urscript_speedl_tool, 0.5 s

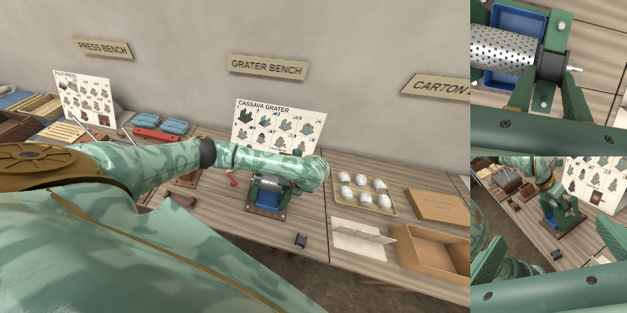R 425 306 6, -65 35 68, 73 5 68, 110. L 206 537 278, 8 95 29, 96 0 -27, 32. Base. Camera 1454, 0 79 62, 100 0 0

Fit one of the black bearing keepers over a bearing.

speedl(in_tool([0.000, 0.000, 0.000, 0.00, 0.00, 0.00]), a=5) # right
rq_move(0) # right
speedl(in_tool([-0.002, -0.001, 0.012, 0.00, 0.01, 0.01]), a=5) # left
rq_move(255) # left
set_base([0.000, 0.000, 0.000])
